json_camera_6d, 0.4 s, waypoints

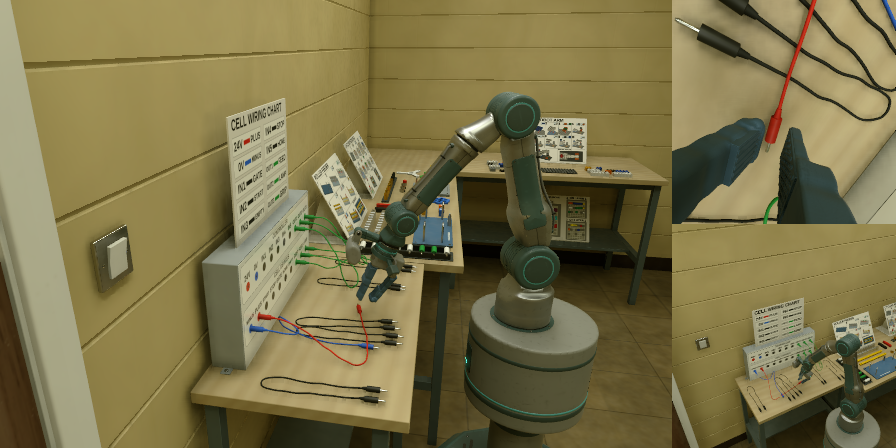R 75 199 1402, -39 85 35, -92 -34 -19, 19. Base. Camera 716, 0 -94 -34
{"arm": {"position": [0.075, 0.199, 1.402], "rotation": [0.045, 0.392, -0.919, -0.920, -0.341, -0.191], "gripper": 0.019}, "base": [0.000, 0.000, 0.000]}

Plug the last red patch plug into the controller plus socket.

{"arm": {"position": [0.060, 0.231, 1.409], "rotation": [0.038, 0.399, -0.916, -0.923, -0.336, -0.185], "gripper": 0.019}, "base": [0.000, 0.000, 0.000]}
